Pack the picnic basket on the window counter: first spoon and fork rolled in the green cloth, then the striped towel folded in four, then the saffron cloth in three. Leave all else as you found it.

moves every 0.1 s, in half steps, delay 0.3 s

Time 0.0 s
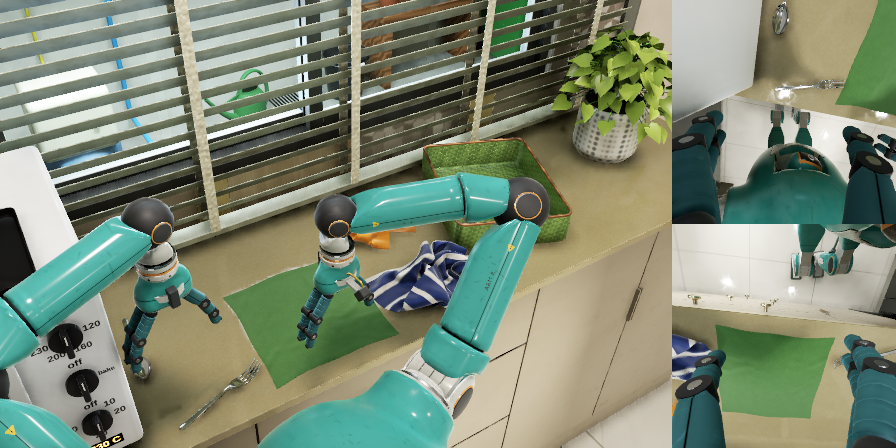C538 R500726470500600500422500437126t500425646i512574647m488574647e575666475 L435704440500600499578500563126t500575645i512426647m488426647e389663383

hold
B500499500
B499495500
B498489500
B497484500
B496479500
B496475500
B495472500
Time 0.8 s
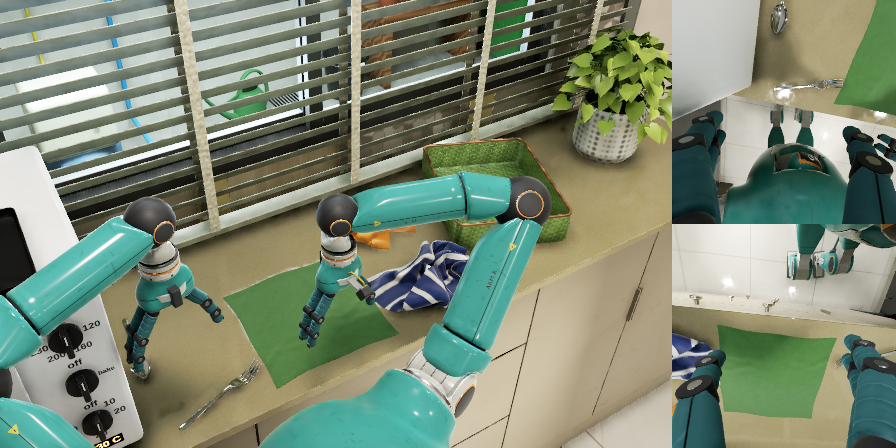C538 R502725471500600500422500437126t500425646i512574647m488574647e577666476 L436704441500600499578500563126t500575645i512426647m488426647e391663384

B494469499
B494466499
B494465500
B494464500
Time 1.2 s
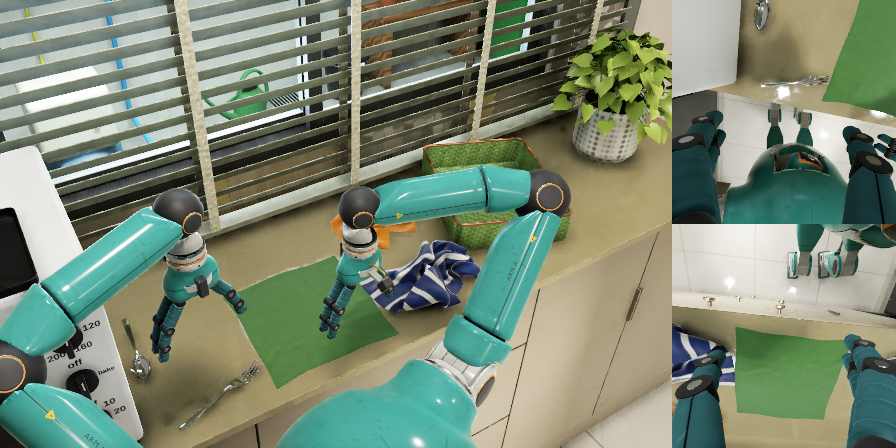C538 R512726477500600500422500437126t500425646i512574647m488574647e586666482 L446704446500600499578500563126t500575645i512426647m488426647e401663389

B494464500
B494465500
B494467500
B494469499
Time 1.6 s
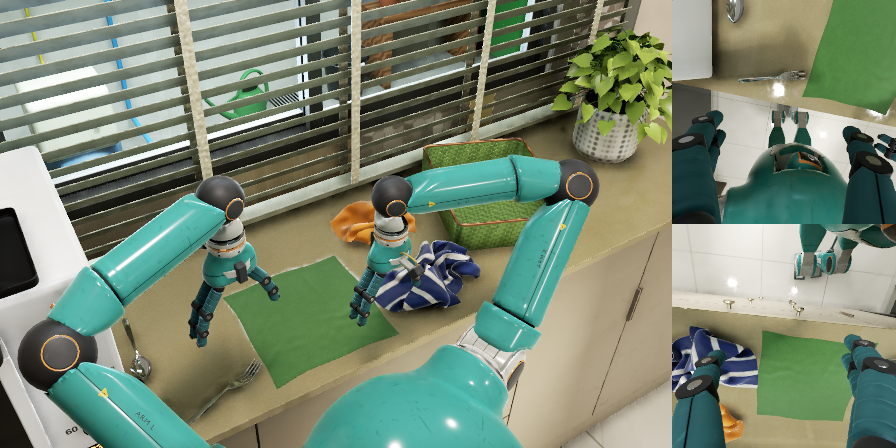C538 R526726484500600500422500437126t500425646i512574647m488574647e600666489 L460704454500600499578501563126t500575645i512426647m488426647e414663397

B495472499
B496476500
B496480500
B497485500
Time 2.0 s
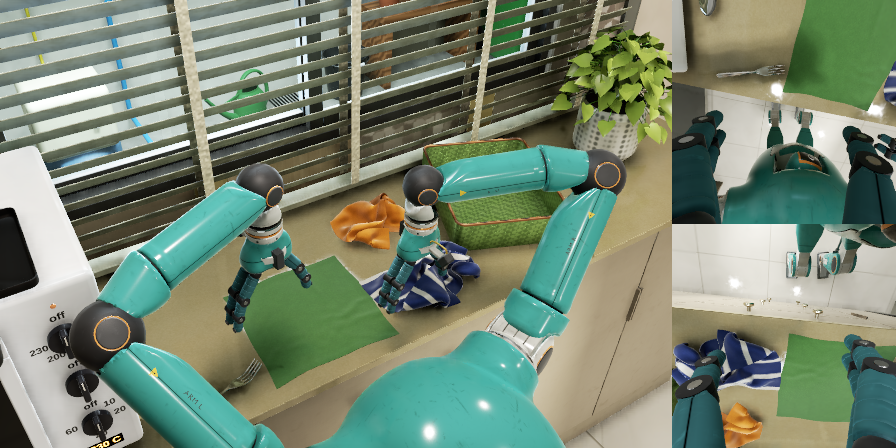C538 R539726492500600500422500437126t500425646i512574647m488574647e613666496 L473704461500600499578501563126t500575645i512426647m488426647e428663405

B498490500
B499495500
B500497499
B501494497
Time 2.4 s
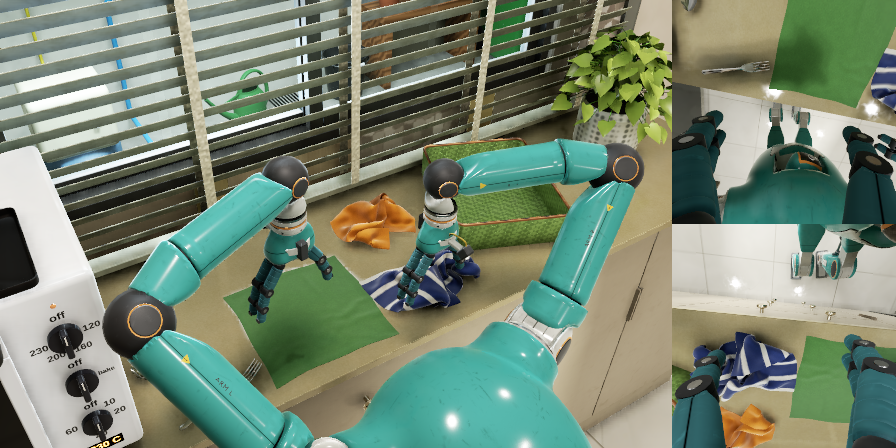C538 R547726496500600500422500437126t500425646i512574647m488574647e622666501 L482704466500600499578501563126t500575645i512426647m488426647e436663409

B501487493
B501480489
B501475487
B501471485
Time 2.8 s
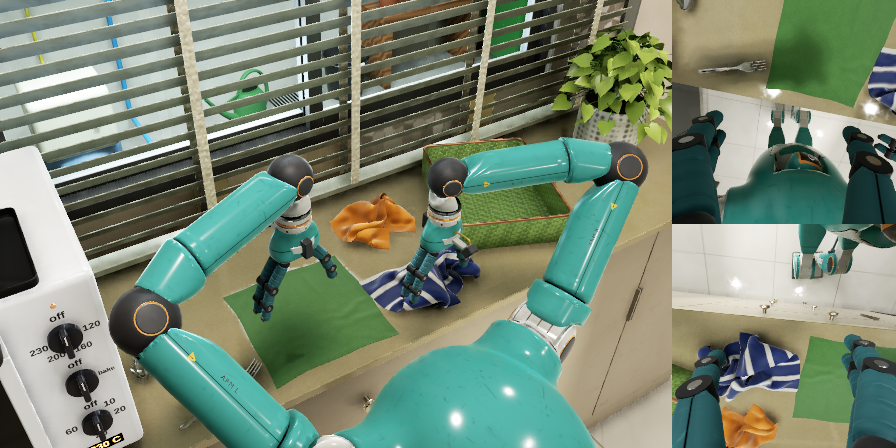C538 R549725497500600500422500438126t500425646i512574647m488574647e624666502 L483704467500600499578500563126t500575645i512426647m488426647e438663411

B501468483
B501466481
B501466481
B501467482
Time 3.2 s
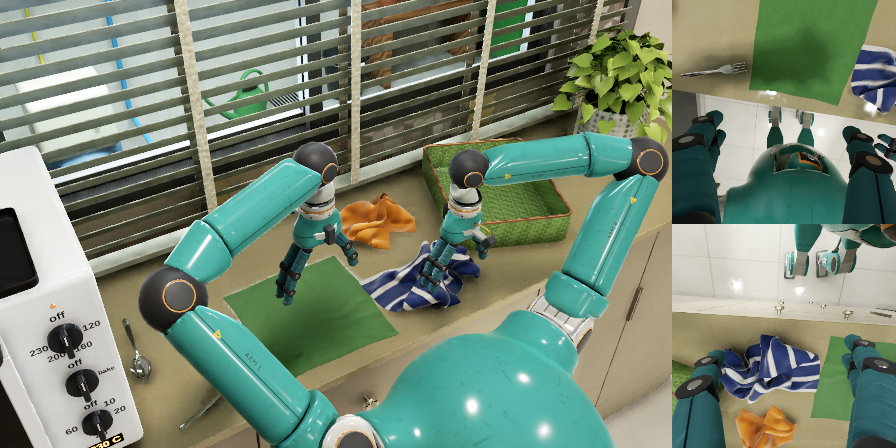C538 R561726504500600500419500441126t500425646i512574647m488574647e635666506 L494704477500600499580500559126t500575645i512426647m488426647e446663422

B501469483
B501472485
B501476487
B501481490
